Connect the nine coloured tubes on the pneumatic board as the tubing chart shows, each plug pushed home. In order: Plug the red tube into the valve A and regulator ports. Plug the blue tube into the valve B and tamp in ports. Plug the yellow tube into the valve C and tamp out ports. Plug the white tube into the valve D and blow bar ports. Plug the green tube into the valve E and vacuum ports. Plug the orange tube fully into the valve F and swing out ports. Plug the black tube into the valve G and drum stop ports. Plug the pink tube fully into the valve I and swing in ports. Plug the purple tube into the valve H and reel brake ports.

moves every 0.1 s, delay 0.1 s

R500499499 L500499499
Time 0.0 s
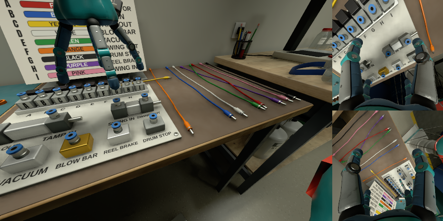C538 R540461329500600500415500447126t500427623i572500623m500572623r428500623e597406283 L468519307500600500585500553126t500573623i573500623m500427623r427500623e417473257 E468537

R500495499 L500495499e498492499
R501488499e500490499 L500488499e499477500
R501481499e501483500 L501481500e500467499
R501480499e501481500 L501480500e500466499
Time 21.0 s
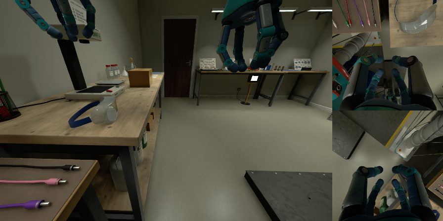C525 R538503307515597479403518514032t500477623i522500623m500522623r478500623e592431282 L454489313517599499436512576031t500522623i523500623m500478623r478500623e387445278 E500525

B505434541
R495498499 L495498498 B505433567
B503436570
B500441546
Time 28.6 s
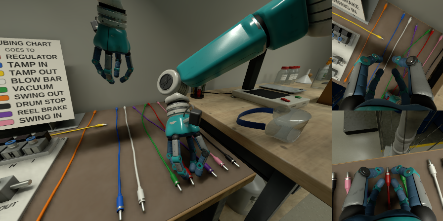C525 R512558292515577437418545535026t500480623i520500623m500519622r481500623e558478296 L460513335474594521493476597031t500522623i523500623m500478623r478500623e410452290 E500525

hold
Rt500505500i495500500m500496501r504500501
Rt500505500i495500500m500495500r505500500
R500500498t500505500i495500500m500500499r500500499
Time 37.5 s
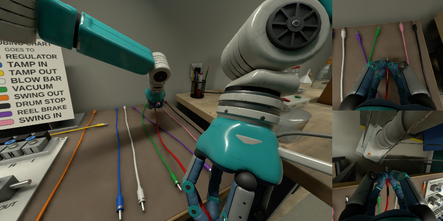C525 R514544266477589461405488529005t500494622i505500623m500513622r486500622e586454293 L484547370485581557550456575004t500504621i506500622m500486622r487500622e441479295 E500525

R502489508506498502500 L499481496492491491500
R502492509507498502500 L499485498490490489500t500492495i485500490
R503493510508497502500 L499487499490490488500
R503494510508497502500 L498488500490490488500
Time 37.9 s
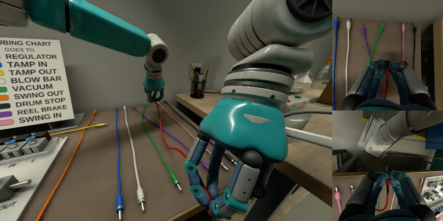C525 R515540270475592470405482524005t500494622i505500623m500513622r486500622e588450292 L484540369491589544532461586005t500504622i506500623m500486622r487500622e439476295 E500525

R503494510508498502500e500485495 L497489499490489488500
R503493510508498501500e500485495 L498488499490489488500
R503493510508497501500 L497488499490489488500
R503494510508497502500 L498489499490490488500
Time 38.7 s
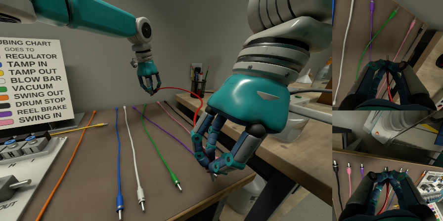C525 R518536281471595491405472511005t500494622i505500623m500513622r486500622e591441287 L483531367515598516490485598005t500504622i506500622m500486622r487500622e440475295 E500525

R504492519509497502500 L493486478492487490500
R505492524509497502500 L491485469493485492500
R507492526509497502500t500507496i489500493m500491495r509500495 L491485463494484493500t500490494i483500489m500515492r516500491
R508491527509497502500t500508495i487500492m500489494r511500494e510496494 L491485461494484493500t500489493i481500487m500517490r518500489
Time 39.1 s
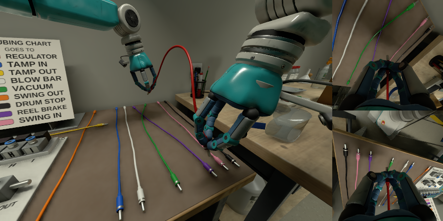C525 R520533291468595502405468502006t500494622i506500623m500513622r486500622e596439285 L480526355525596511468497595005t500504622i506500622m500486622r487500622e419472295 E500525

R507491527509497502500t500510494i485500490m500487493r513500493 L491484461493484492500t500488492i479500485m500519489r520500488
R506491527510496502500t500511493i483500488m500485491r515500491 L490484462493484492500
R507492527510496502500t500512492i481500487m500483490r517500490 L490484462493484493500
R508492527509497502500t500514491i479500485m500481489r519500489 L491483462493484493500e467491486
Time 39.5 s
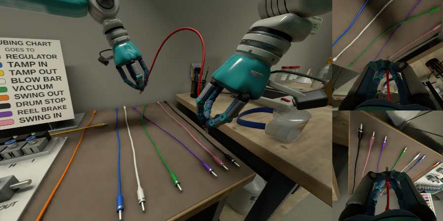C525 R523530304465593513406465492005t500495622i505500622m500513622r486500621e600439283 L476519339533594509446511584004t500504621i506500622m500486622r487500622e401469290 E500525

R508492526509497503500 L491484461493484492500e466490483
R507492526510497503500 L491484461493484492500
R506492525509497502500t500509495i486500491m500488493r513500493 L491485463494484493500t500490493i481500487m500517490r517500490
R506491525509497502500t500505498i491500495m500494497r507500497e504499498 L491485465494485494500t500488492i479500485m500519488r519500488
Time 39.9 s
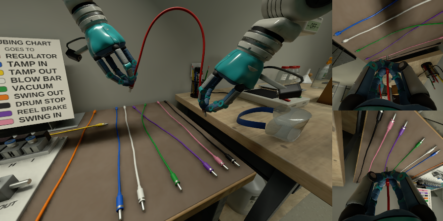C525 R526527316460589524408463483004t500495622i505500622m500512622r486500622e604440281 L472513323541591510430525567004t500504621i506500622m500486622r487500622e387465282 E500525

R505493520507498502500 L492487471495488495500t500490494i482500488m500516491r516500491
R503494514505499501500t500506496i490500494m500492496r509500496 L495490479496491496500t500492495i484500489m500514492r514500492
R502496508503499500500t500508495i487500492m500489494r511500494 L498495488497495497500i485500490m500513493r513500493
Rt500510494i485500490m500487493r513500493 L499497495t500492495
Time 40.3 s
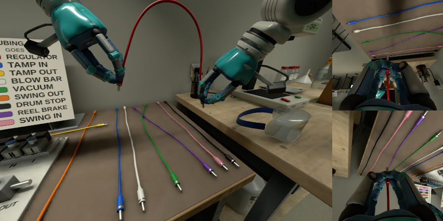C525 R527525323458586529410464478006t500494622i506500623m500513622r486500622e605440281 L470510313545588511423533554004t500504621i506500622m500486622r487500622e380463277 E500525

Rt500511493i483500488m500485491r515500491
Rt500512492i481500487m500483490r517500490 L500498499
Rt500514491i479500485m500481488r519500488
Ri480500485
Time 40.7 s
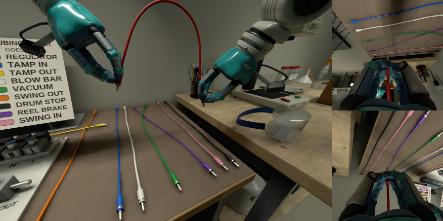C525 R527525323458586530410464478004t500495622i505500622m500512622r486500622e605440281 L470510313546588511423533554004t500504621i507500622m500486622r487500622e380463276 E500525

hold
R500497498t500511493i483500488m500485491r516500491
Rt500507496i489500493m500491495r509500495
Rt500505497i491500495m500493497r507500497
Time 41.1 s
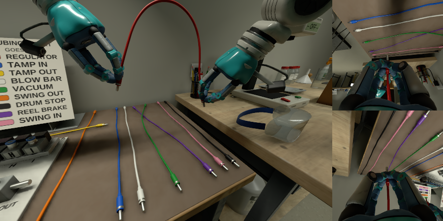C525 R527525323458586530410464478005t500495622i505500622m500513622r486500621e605440281 L470510313546588511423533554004t500504621i507500622m500486622r487500622e380463276 E500525

hold
Rt500507496i488500493m500491495r510500495
Rt500509495i486500492m500488494r512500494
Rt500511493i484500489m500486492r514500492
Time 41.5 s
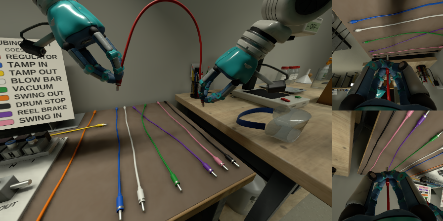C525 R527525323458586530410464478005t500494622i506500622m500513622r486500622e605440281 L470510313546588511423533554004t500504621i507500622m500486622r487500622e380463276 E500525

Rt500512493i482500488m500484491r516500491
Rt500512492i481500487m500483490r517500490
Rt500514491i480500485m500482488r519500488
B500500502
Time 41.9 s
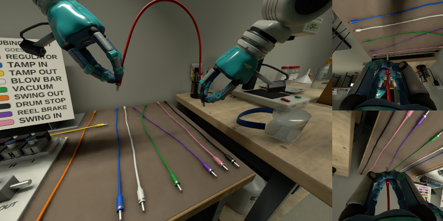C525 R527525323458586530410464478004t500495622i505500622m500512622r486500622e605440281 L470510313546588511423533554004t500504621i507500622m500486622r487500622e380463276 E500525

B500500504
Ri480500486r519500489 B500500508
R500498499 B500500511
B500501513
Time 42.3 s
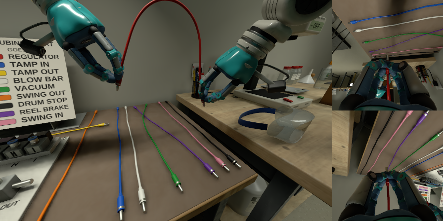C525 R527525323458586529410464478004t500495622i505500622m500512622r486500622e605440280 L470510313546588510423533554004t500504621i507500622m500486622r487500622e380463276 E500525

B500501514
B500502516
B500502517
B500503517
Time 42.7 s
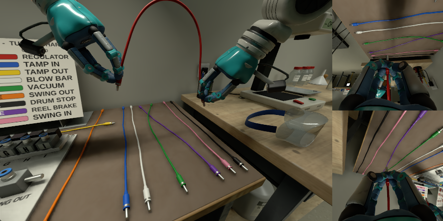C525 R527525323458586530410464478004t500495622i505500622m500512622r486500622e605440280 L470510313546588511423533554004t500504621i507500622m500486622r487500622e380463276 E500525

B500504517
B500504517
B500505516
B500506515
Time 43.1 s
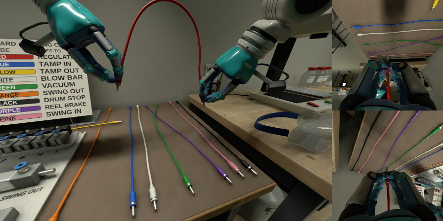C525 R527525323458586530410464478004t500495622i505500622m500512622r486500622e605440281 L470510313546588511423533554004t500504621i507500622m500486622r487500622e380463276 E500525

B500507513
B499507511
B499508508
Lr513499493 B499508507
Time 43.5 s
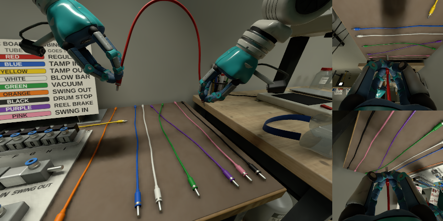C525 R527525323458586530410464478004t500495622i505500622m500512622r486500622e605440281 L470510313546588511423533554004t500504621i507500622m500486622r487500622e380463276 E500525

Lr513499493 B498509504
Lr513499493
Lm501513493r513499493 B498509506
Lm501513493r513499493 B498509515
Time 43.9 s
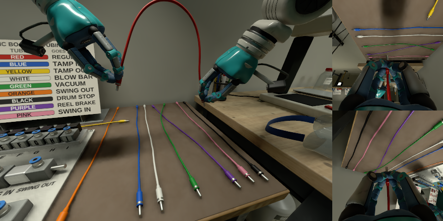C525 R527525323458586530410464478004t500495622i505500622m500512622r486500622e605440281 L470510313546588511423533554004t500504621i507500622m500486622r487500622e380463276 E500525

Lm501513493r513499493 B498510524
R499498499 Lm501514493r513499493 B498510532
L499498499m501514493r513499493 B498512539
R499499500 L499499500m501514493r513499493 B498513547
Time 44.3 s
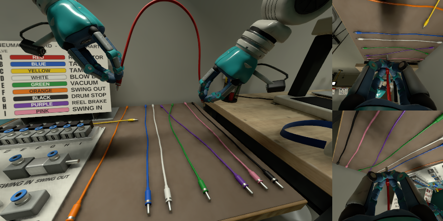C525 R527525323458586530410464477004t500495622i505500622m500512622r486500622e605440281 L470510313546588511423533554005t500504621i507500622m500486622r487500622e380464277 E500525

L499499500r513499493 B498515554
Lm501514492r513499493 B498516559
Lm501514492r513499493 B499519564
R500498499 L500498499m501514492r513499493 B499521568
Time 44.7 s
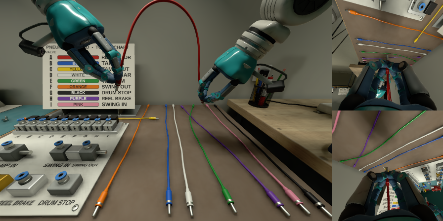C525 R527525323458586530410464478004t500495622i505500622m500512621r486500622e605440281 L470510313546588511423533554004t500504621i507500622m500486622r487500622e380464276 E500525

Lm501514493r513499493 B499524570
R499499500 Lm501514493r513499493 B499526573
Lm501514493r513499493 B500529578
Lm501514492r513499493 B501532577
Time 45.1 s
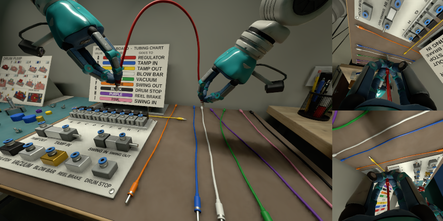C525 R527525323458586530410464478004t500495622i505500622m500512621r486500622e604440282 L469510313546588511423533554005t500504621i507500622m500486622r487500622e380464276 E500525

L499499500m501514492r513499493 B502534578
Lm501514492r513499493 B504537579
Lm501514492r513499493 B506539574
Lm501514492r513499493 B507542558
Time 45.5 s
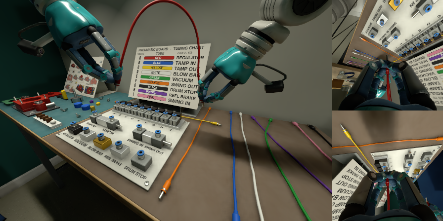C525 R527525323458586530410464477004t500495622i505500622m500512621r486500622e605440281 L469510313546588511423533554004t500504621i507500622m500486622r487500622e380464276 E500525

L501499501m501514492r513499493 B506544549
Lm501514492r513499493 B506547542
Lm501514493r513499493 B505549533
Lm501514493r513499493 B504551528
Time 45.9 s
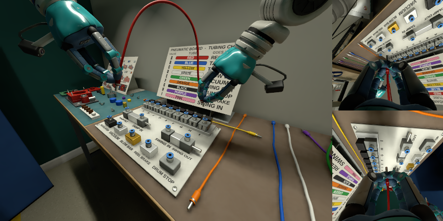C525 R527525323458586529410464478004t500495622i505500622m500512621r486500622e605440281 L469510313546588511423533554004t500504621i507500622m500486622r487500622e380464276 E500525

Lm501514492r513499493 B503552525
Lm501514492r513499493 B503554517
R501498499t500513491i481500486m500483489r518500489 Lm500514493 B503556507
Rt500508495i487500492m500489494r512500494 L501498499 B502557501
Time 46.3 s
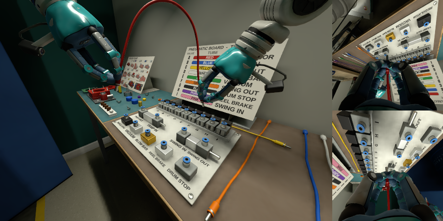C525 R527525323458586529410464478004t500495622i505500622m500512621r486500622e605440281 L469510313546588510423533554004t500504621i507500622m500486622r487500622e380464276 E500525

Rt500505497i491500495m500494497r507500497
Rt500507496i489500493m500491495r510500495
Rt500509495i487500492m500489494r512500494 L501498498
Rt500511494i484500490m500486492r514500492
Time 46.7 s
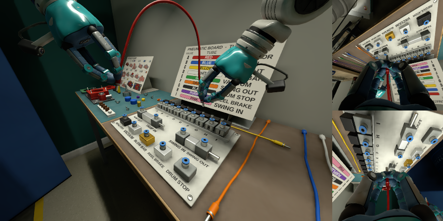C525 R527525323458586530410464478005t500494622i505500622m500513622r486500622e605440281 L469509313546588511423533554005t500504621i507500622m500486622r487500622e380463276 E500525

Rt500512493i482500488m500484491r516500491
Rt500513491i480500486m500482489r518500489
Rt500514491r519500489
Ri480500486
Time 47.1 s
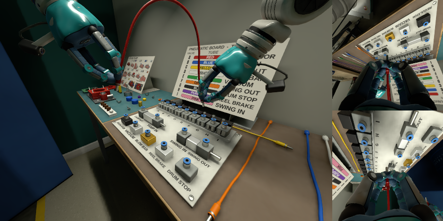C525 R527525323458586529410464478004t500495622i505500622m500512622r486500622e605440281 L470510313546588511423533554005t500504621i507500622m500486622r487500622e380463276 E500525

hold
hold
B500500500
hold
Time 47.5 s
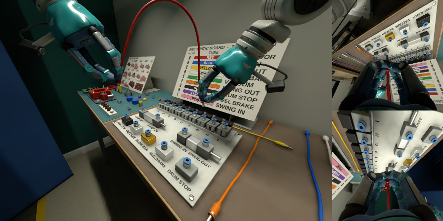C525 R527525323458586529410464478004t500495622i505500622m500512622r486500622e605440281 L470510313546588510423533554005t500504621i507500622m500486622r487500622e380464276 E500525

hold
hold
hold
R496499507501502501500 L498502504500500499500
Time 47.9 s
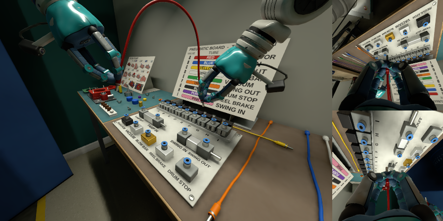C525 R527525323458586530410464478004t500495622i505500622m500512622r486500622e605440281 L470510313546588511423533554005t500504621i507500622m500486622r487500622e380464276 E500525

R491499516501504501500 L494506511501499498500
R484500528502506502500 L489511519501498496500
R479501538503508502500 L485516525501498495500
R476502544503510503500e469512518 L484519529502498495500
